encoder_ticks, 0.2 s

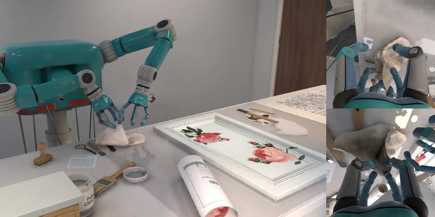R joints 74 18 -63 96 58 -75 41, 445 96 93, 29 42 -86, 59 63 51, 26, tips 0 -20 123, 20 0 123, 0 19 123, -20 0 123. L joints 105 67 -116 117 -64 41 110, 400 204 71, -3 -34 -94, 49 81 -31, 69, tips 0 41 123, 41 0 123, 0 -41 124, -41 0 123. Torso joints 479. Camera 1605 -476 566, -78 54 -30, 57 82 1
2894,2248,1333,3141,2711,1200,2514,26,0,-20,123,20,0,123,0,19,123,-20,0,123,3237,2813,724,3374,1324,2518,3297,69,0,41,123,41,0,123,0,-41,124,-41,0,123,479

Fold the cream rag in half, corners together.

2884,2240,1328,3122,2701,1223,2498,26,0,-20,123,20,0,123,0,20,123,-20,0,123,3237,2813,724,3374,1323,2518,3297,69,0,41,123,41,0,123,0,-42,123,-42,0,123,479
